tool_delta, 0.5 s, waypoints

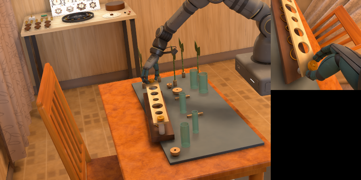R -6 733 1614, 0 100 0, -80 0 -60, 37, tips 13 16 104, 17 65 105, 4 66 105. Base. Camera 845, -5 43 90, 99 11 0

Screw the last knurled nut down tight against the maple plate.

R500500501500500472501t500498500i501499500m500499500 B500500500
